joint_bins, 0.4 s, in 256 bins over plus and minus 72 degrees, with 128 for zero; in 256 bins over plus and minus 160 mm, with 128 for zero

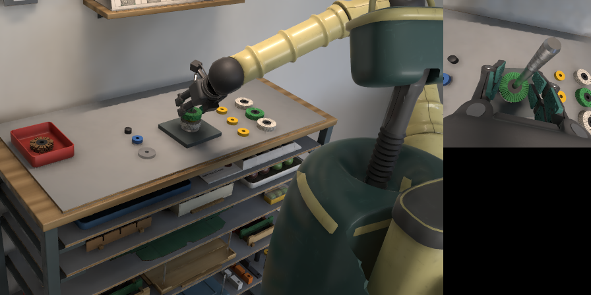R joints 131 21 66 123 -108 -71 105, 677 64 94, 71 0 -71, 0 -100 0, 55. Torso joints 455. Camera -475 659 756, 73 -45 -52, -46 -88 12

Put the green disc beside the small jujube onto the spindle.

128 128 128 128 128 128 129 174 128
